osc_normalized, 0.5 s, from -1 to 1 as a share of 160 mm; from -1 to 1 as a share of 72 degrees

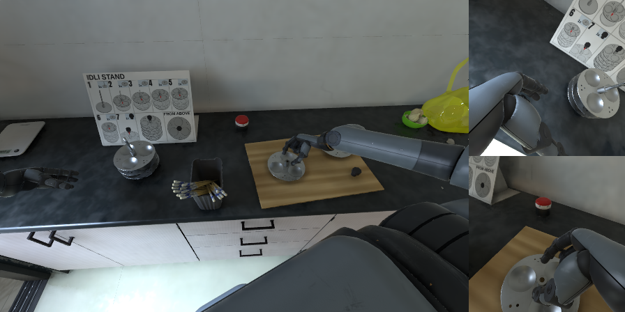R 449 -438 72, 2 50 -86, 98 -17 -7, 25, tips 17 18 124, 26 74 125, 6 44 75, -13 40 66. L 624 273 149, -22 -79 -57, -81 -18 56, 96, tips 17 13 122, 29 -106 123, 6 -107 125, -18 -107 121. Camera 119 -34 653, 57 -28 -77, -44 -90 0

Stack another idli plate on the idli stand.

[-0.008, -0.002, -0.081, 0.000, 0.000, 0.000, 0.51, 0.001, 0.007, 0.000, -0.001, -0.008, 0.000, 0.000, 0.000, 0.000, 0.000, 0.000, 0.000, 0.000, 0.000, 0.000, 0.000, 0.000, 0.000, -1.00, 0.000, 0.000, 0.000, 0.000, 0.000, 0.000, 0.000, 0.000, 0.000, 0.000, 0.000, 0.000]
